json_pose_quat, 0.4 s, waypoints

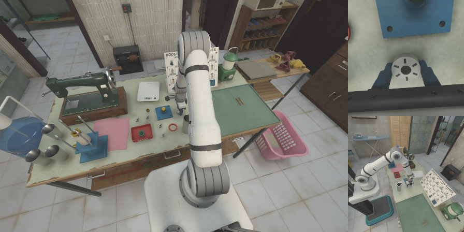R 567 -93 17, 0 0 -100, 100 -4 0, 52. Base. Camera -7 128 802, 56 -17 -81, -30 -96 0
{"arm": {"position": [0.567, -0.093, 0.017], "rotation": [0.000, -0.722, -0.692, 0.000], "gripper": 0.052}, "base": [0.000, 0.000, 0.000]}

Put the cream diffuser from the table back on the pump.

{"arm": {"position": [0.567, -0.092, 0.028], "gripper": 0.043}}
